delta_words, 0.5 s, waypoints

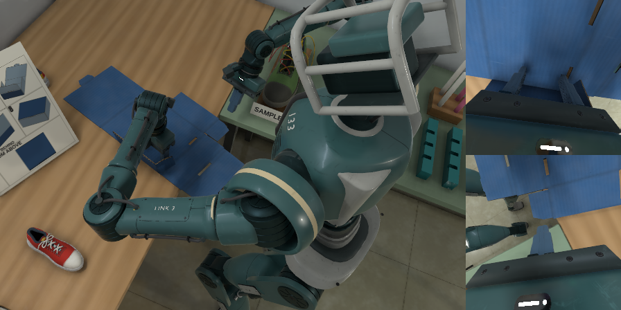R 131 978 811, -22 93 -30, -80 0 60, 0. L -82 1023 662, 0 100 0, 78 0 -62, 65. Base. Camera 1838, 11 83 55, 99 -13 0

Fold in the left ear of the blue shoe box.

R right 0 tipaway 0 L left 1 down 2 near 7 tipaway 0 open 1 B500500500
